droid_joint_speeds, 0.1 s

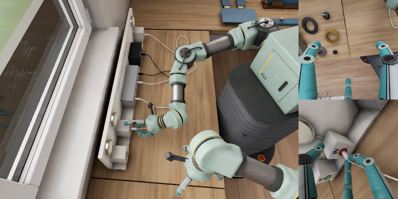R joints 83 7 -105 75 65 -96 -47, 698 -57 768, 72 -29 -63, -59 23 -77, 44, tips 0 -73 147, 8 3 146, -8 3 146. L joints 116 34 -103 76 -111 120 -91, 561 244 991, 0 0 -100, 0 -100 0, 142, tips 0 82 147, 71 -41 147, -71 -41 147. Torso joints 225. Base. Camera 716 337 1690, -11 -50 -86, -96 29 -4

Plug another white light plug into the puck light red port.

[0.00, 0.00, 0.00, 0.01, 0.00, -0.01, 0.01, 0.71, 0.000, 0.000, 0.000, -0.012, -0.001, -0.006, 0.016, -0.003, -0.008, 0.00, 0.01, 0.00, 0.01, 0.00, 0.00, 0.01, 0.00, 0.000, 0.000, 0.000, 0.000, 0.000, 0.000, 0.000, 0.000, 0.000, 0.000, 0.000, 0.000, 0.00]
